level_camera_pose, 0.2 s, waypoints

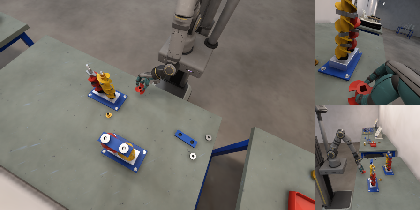R -42 666 413, -31 87 -40, -79 1 62, 12, tips 13 22 104, 13 56 105, 6 37 56. Base. Camera 1502, 7 90 42, 100 -8 0
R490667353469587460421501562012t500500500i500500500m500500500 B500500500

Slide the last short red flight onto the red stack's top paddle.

R476657355479587455410500543000t501505499i501495499m500500499
